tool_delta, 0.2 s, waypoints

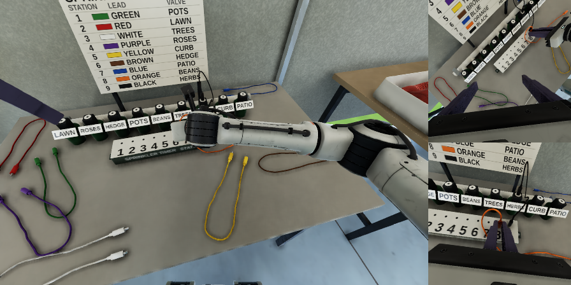R -65 414 415, -17 69 70, 97 0 23, 11. L -367 221 281, 15 94 31, 90 0 -44, 128. Base. Head 0 50. Camera 498, 0 76 64, 100 0 0

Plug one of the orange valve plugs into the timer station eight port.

R506500514500500500489 L500500500 E501500
